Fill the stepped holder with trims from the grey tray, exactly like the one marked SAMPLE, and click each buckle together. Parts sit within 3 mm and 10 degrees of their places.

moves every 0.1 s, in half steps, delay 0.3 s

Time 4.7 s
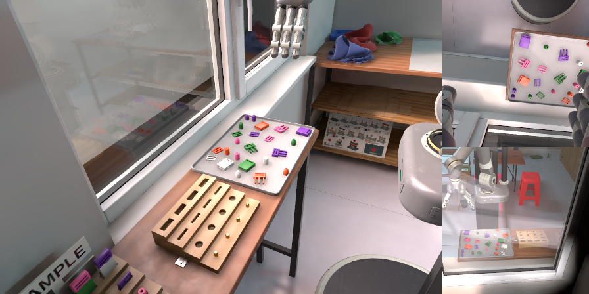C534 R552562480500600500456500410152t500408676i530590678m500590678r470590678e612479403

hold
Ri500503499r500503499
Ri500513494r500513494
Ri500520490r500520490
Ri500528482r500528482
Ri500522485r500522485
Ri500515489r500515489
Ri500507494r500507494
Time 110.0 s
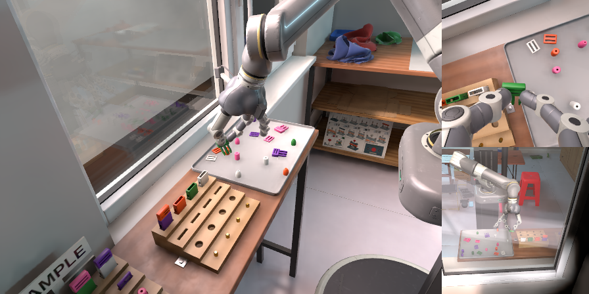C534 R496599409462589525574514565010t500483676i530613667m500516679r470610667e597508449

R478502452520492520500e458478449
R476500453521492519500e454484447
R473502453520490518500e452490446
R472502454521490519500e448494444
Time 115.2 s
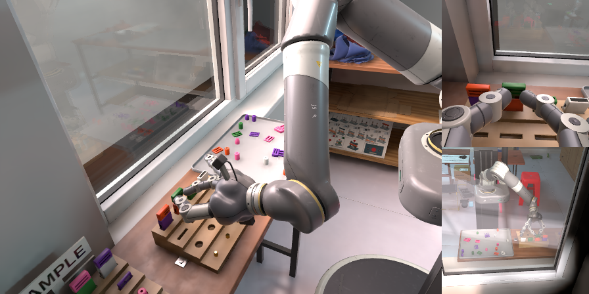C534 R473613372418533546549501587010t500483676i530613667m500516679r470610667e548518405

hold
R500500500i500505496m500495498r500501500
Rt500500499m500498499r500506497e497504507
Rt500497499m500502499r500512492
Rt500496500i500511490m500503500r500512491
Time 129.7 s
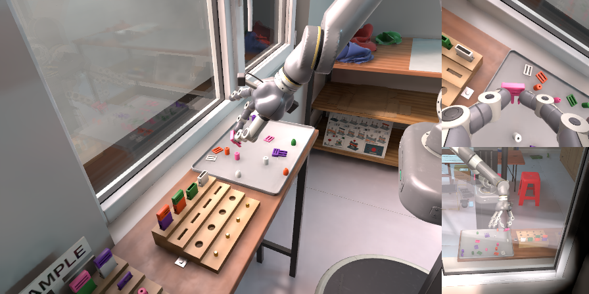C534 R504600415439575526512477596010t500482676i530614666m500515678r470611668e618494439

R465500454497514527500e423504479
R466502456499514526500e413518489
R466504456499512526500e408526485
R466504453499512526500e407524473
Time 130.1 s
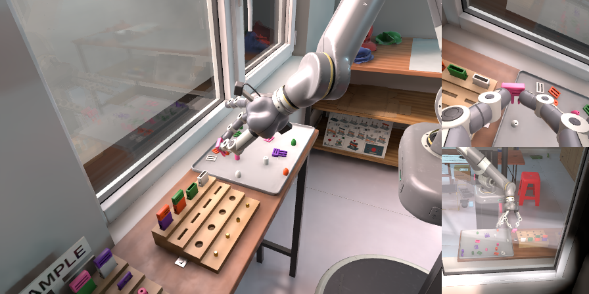C534 R496600405429562532527482595010t500482676i530614666m500515678r470611668e602494434

R466502453499514526500e406524462
R466502453497514524500e409528455
R465504454497514524500e409532449
R465506454499514526500e412538445
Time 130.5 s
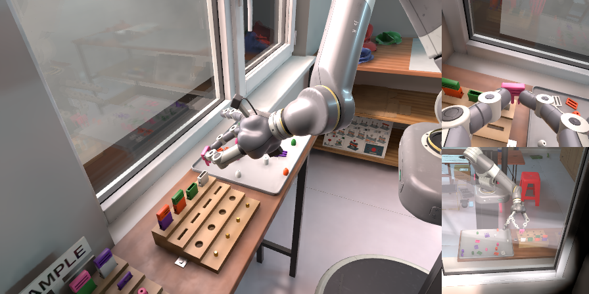C534 R488600395421548539539490592010t500482676i530614666m500515678r470611668e581499429

R473518463498512521500
R481530474499508516500
R491532487
R498528497
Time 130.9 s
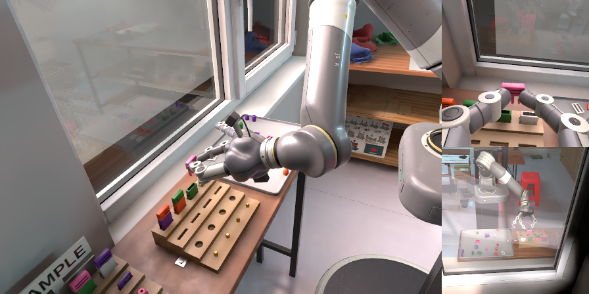C534 R480602385418534546549499587010t500482676i530614666m500515678r470611668e563507418

R503516500
hold
R500500500
hold
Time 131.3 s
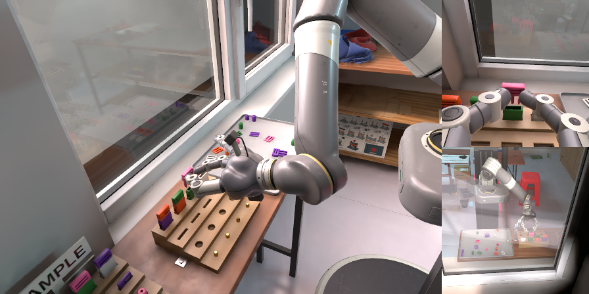C534 R479607384418531547550501586010t500482676i530614666m500515678r470611668e556512414

hold
R501498502497498495500
R502496503492496489500e524490530
hold
R501500502498498497500
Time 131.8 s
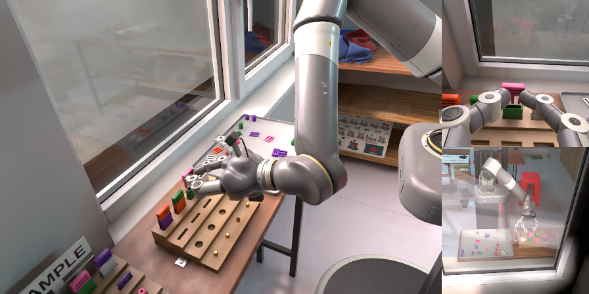C534 R479607384418533547550501587010t500482676i530614666m500515678r470611668e557512415

hold
R499500498
hold
hold
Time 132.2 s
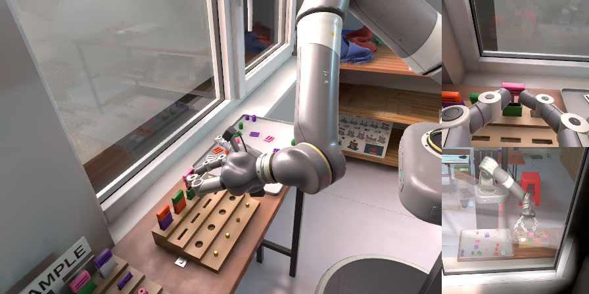C534 R479607384419538544548501588010t500482676i530614666m500515678r470611668e559511419

hold
hold
R501500502
R503500500
hold
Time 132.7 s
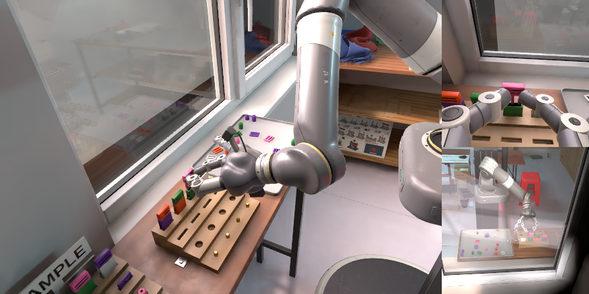C534 R479607384419538544548501588010t500482676i530614666m500515678r470611668e559511419

R503500500502498499500
hold
R500498500500500500500
hold
R500500500
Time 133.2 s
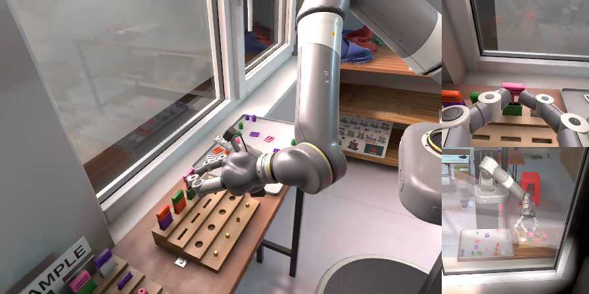C534 R480608384419538544548500588010t500482676i530614666m500515678r470611668e560511419

hold
hold
hold
R502502499
R500504500
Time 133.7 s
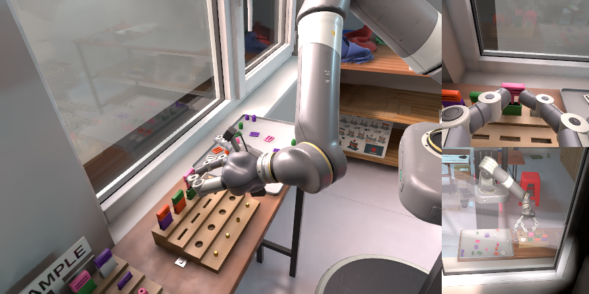C534 R480607384419538544548501588010t500482676i530614666m500515678r470611668e560510419

R500504500
R500504500
hold
hold
hold
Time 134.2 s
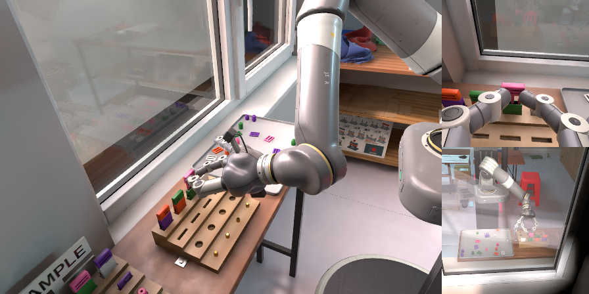C534 R480608384419538544548501588010t500482676i530614666m500515678r470611668e559511419

R500502500
R498504501498500501500
R498506501
R501508502
R503508500
R500508500
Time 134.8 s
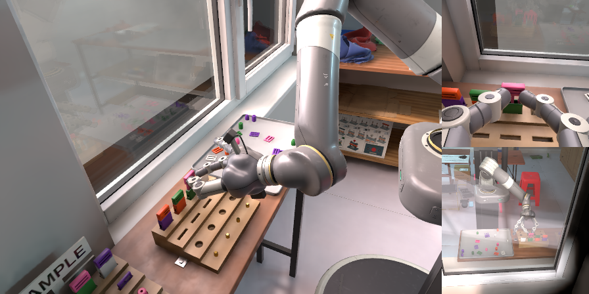C534 R480609384418538544548501588010t500482676i530614666m500515678r470611668e558512419

R500508500
R500508500
R500508500
R500506500
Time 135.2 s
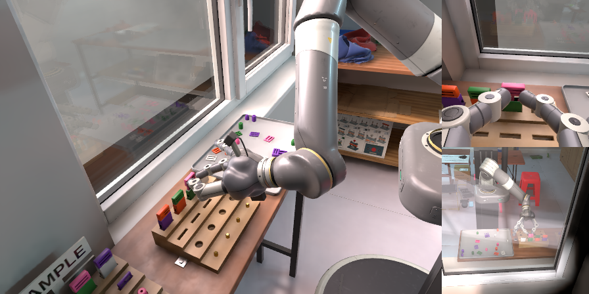C534 R480611384418538544548501588010t500482676i530614666m500515678r470611668e557513419

R500504500
R500502500
R500502500
hold
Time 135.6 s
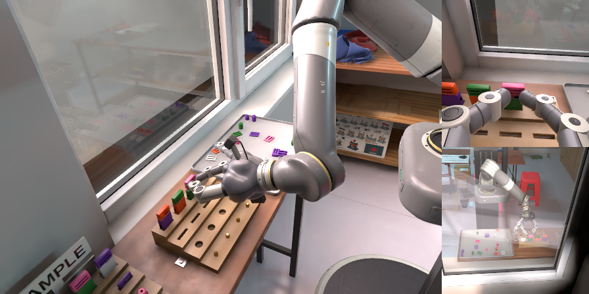C534 R480613384418538544548501588010t500482676i530614666m500515678r470611668e556514418

hold
hold
hold
Rt500501499i500503498m500498499r500503498
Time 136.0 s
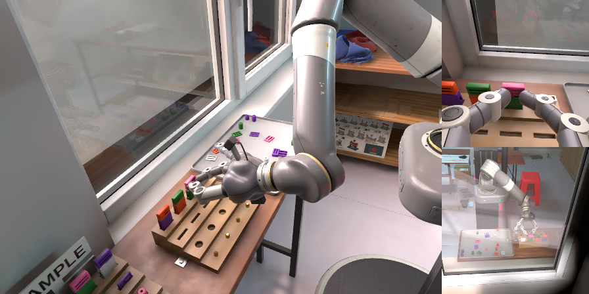C534 R480613384418538544548501588010t500482676i530614666m500515678r470611668e556514418

Rt500499499i500508494m500501500r500509493
Rt500497499i500509492m500504500r500513490
Rt500497500i500506495r500511491
Ri500505496
hold
R501494502i500504496
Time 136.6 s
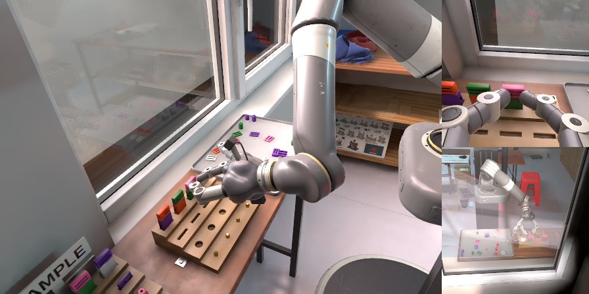C534 R480613384418538544548501588014t500480675i530619662m500518678r470622659e556514418

R503488500e509494506
R503480500i500503497e513490505
R500478500t500502500i500503497m500498500
R496480501t500503499i500502498m500496499r500498502
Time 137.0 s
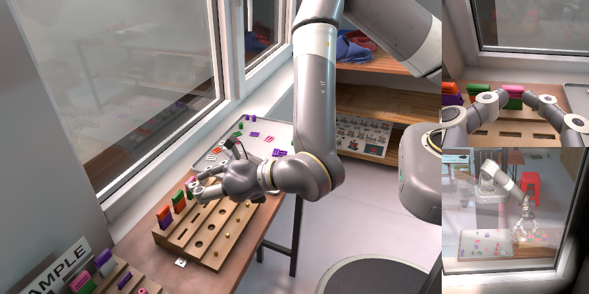C534 R480612384418538544548501588017t500479676i530622660m500519678r470624657e557514419

R495486503t500503500i500503497m500498500r500501500
R492492506t500505500m500496500
R489498505m500497501
R492502503t500504500m500496500
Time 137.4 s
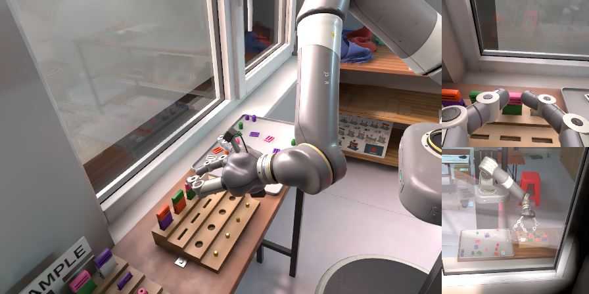C534 R479608384418538544548501588012t500481675i530620661m500516677r470624658e560511419

R498504501t500504500m500496500
Rt500504500m500495500
R502502499t500504500
Rt500504500m500495500
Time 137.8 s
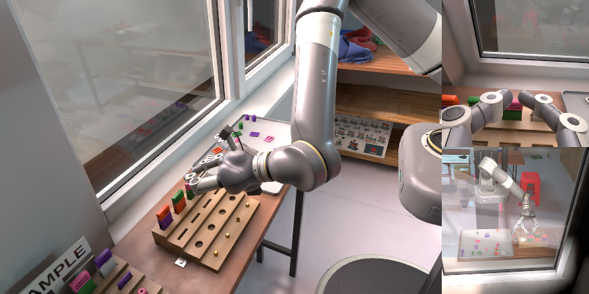C534 R478608385418538544548501588004t500485676i530620661m500513678r470624658e560511420

Rt500501500m500497499r500500499
Rt500503499i500501499m500495498r500498502
Rt500503499i500499500m500495498r500496503
R500502500i500499501r500497502
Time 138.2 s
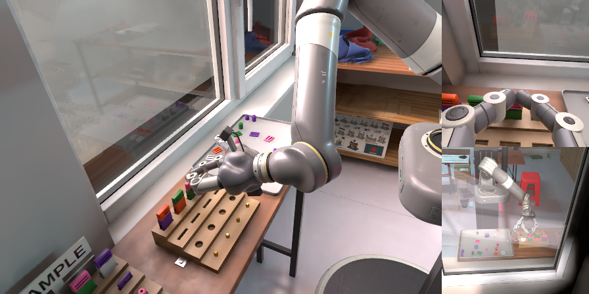C534 R478608385418538544548501588000t500488676i530620661m500509678r470622659e559511420

R500504500i500499500r500498502
Rt500503499i500501499r500500499
R500502500r500502498
R500504500i500496503
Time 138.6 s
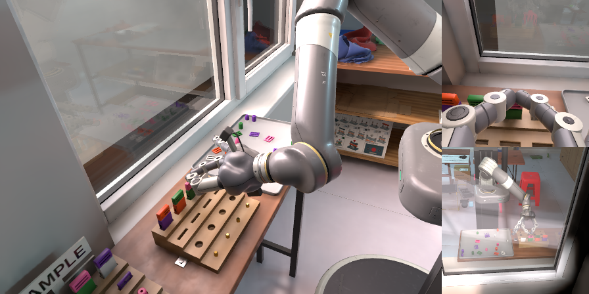C534 R478608385418538544548501588000t500489676i530617664m500509678r470615665e559512420

R500504500
R500504500
Ri500497502r500505496
R503504500
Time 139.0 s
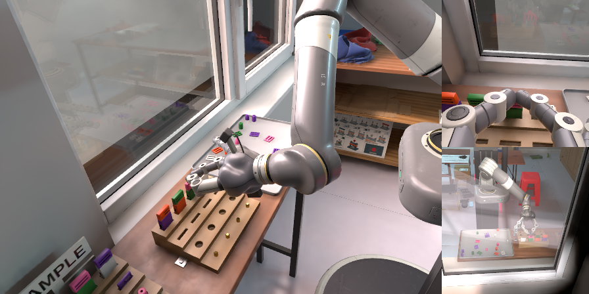C534 R478609385418538544548501588000t500489676i530614666m500509678r470611668e559512419

hold
R500506500i500499501
hold
R501506502
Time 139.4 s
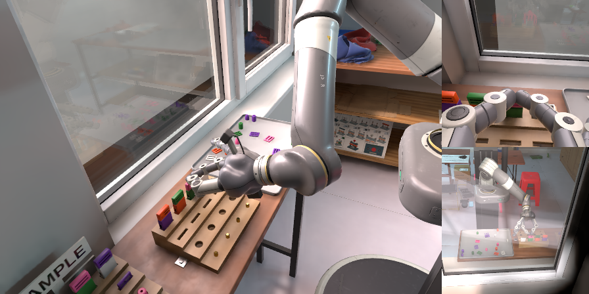C534 R478610385418537544548502588000t500489676i530611667m500509678r470612668e558512419

R501508502i500501499
hold
hold
R501502502i500499500
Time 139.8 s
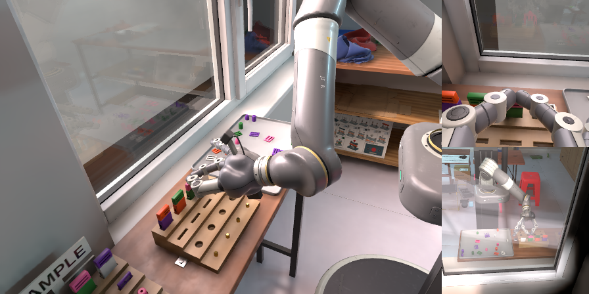C534 R478610385418537544548502588000t500489676i530611668m500509678r470612668e558513419

R501494502r500505496e506496505
R503486500t500500499i500502498m500498499e511492505
R504478499t500498500i500510493m500501500e514484500
R507474495t500489500i500512491m500511500r500511491e518480497
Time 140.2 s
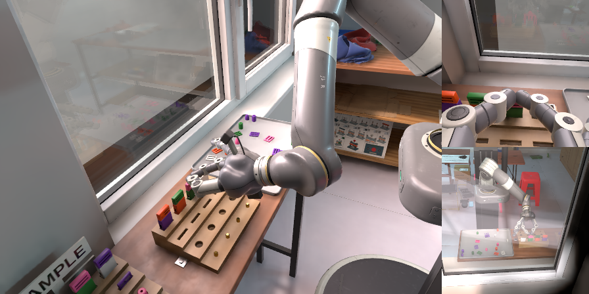C534 R478609385418538544548502588000t500489676i530611668m500509678r470612667e558512420

R508474494t500489500i500510492m500512500r500512490e519480496
R506486498i500506495m500510500
Rr500508493
R498500501r500505496
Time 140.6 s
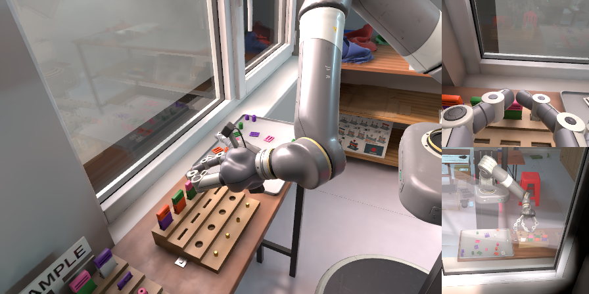C534 R480604384418538544548501588011t500482676i530621660m500516678r470618663e562508419

Rr500504496
R501496502r500501499
R504482502499500498500
R507468507498500494500
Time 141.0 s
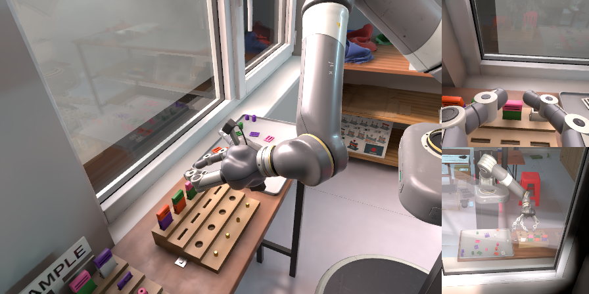C534 R480604384418538544548501588020t500477676i530625657m500521678r470624657e563508419

R520472520494500485500e559464527
R531484532491498477500e575466542
R538490539489498474500e590460536
R541490540486498470500e604450514
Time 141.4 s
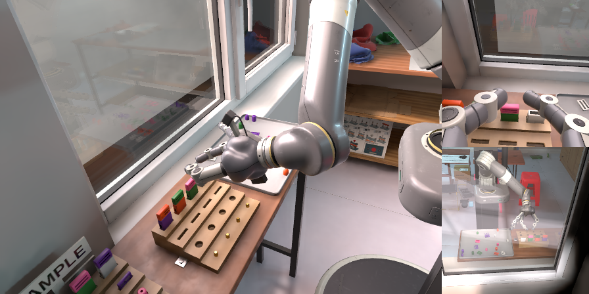C534 R482599386421543543548501588020t500477676i530625657m500521678r470625657e571502422

R540490538486496471500e601458514
R540492538488496469500e585480530
R538496539488496469500e572498542
R538494539486496470500e563510551
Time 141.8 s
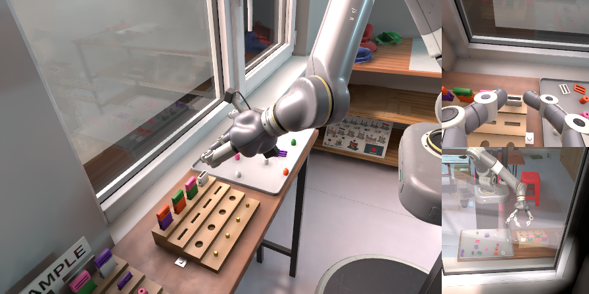C534 R491597394431563536546499589020t500477676i530625657m500521678r470625657e592493427

R539492541485498469500e555520556
R537492545487498468500e544528557
R536494543488498469500e534534554
R538498542488498469500
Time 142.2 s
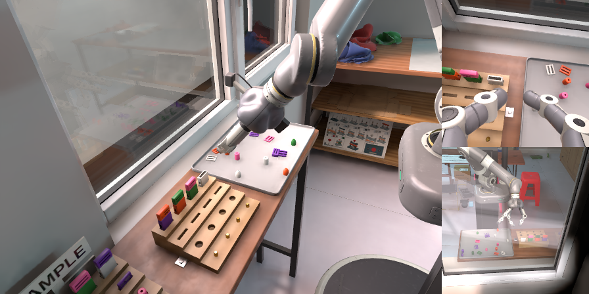C534 R502596404449582526543498590020t500477676i530625657m500521678r470625657e607494437

R538508542487498468500e517542552
R537516545487498468500e507548554
R535524549487498468500
R535528549488496469500
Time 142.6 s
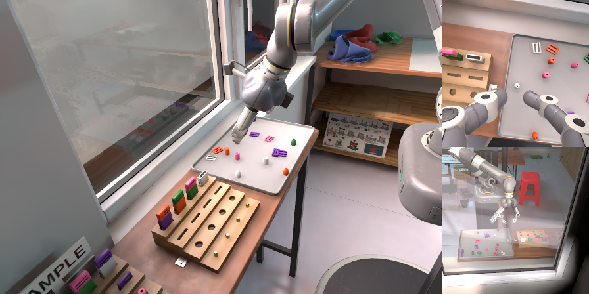C534 R510596413468593516540498591020t500477676i530625657m500521678r470625657e614502448

R533530546488496469500
R533530546488498467500
R531530544488498467500
R531530544488498469500
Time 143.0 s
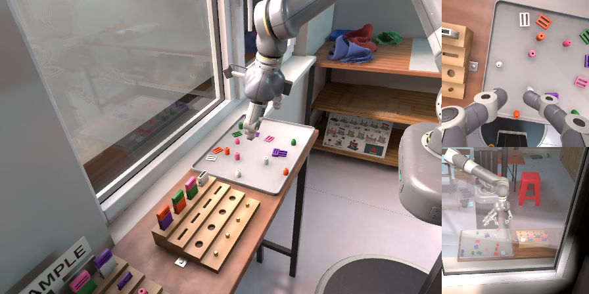C534 R518601422487599507538498593020t500477676i530625657m500521678r470625657e614510456

R531530544488498469500e478530521
R531530544488496469500
R531530544488496469500
R529532541489496471500
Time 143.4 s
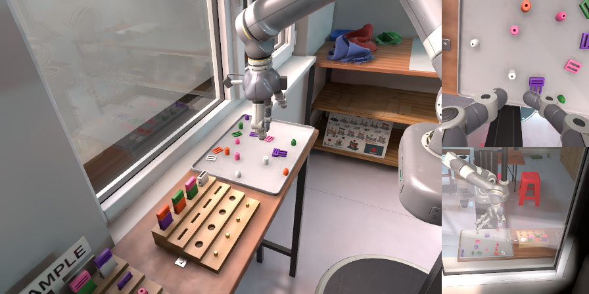C534 R525608431510599497536499593020t500477676i530625657m500521678r470625657e610516460

R521542529492498479500e472536515
R510550517498500487500e478538518
R506544505
R503530500
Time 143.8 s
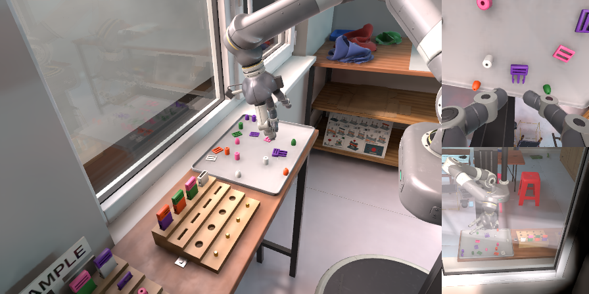C534 R532615440530595489533501594020t500477676i530625657m500521678r470625657e605523464

R502514499
R500504500500500500500
hold
hold
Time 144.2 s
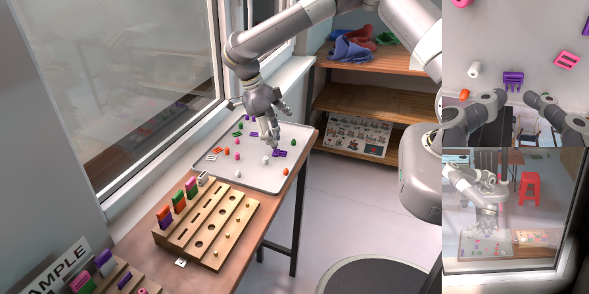C534 R533622440532594489533500594020t500477676i530625657m500521678r470625657e602527466

R502506499
R500512497
R500516497
R502518499500498503500
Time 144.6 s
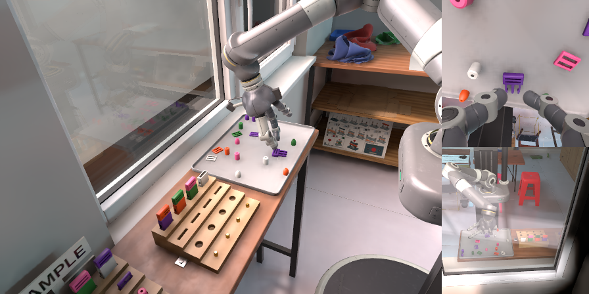C534 R533623440533594489533500594020t500477676i530625657m500521678r470625657e602527466

R502516499
R502514499500500500500
R500512500
R500508500
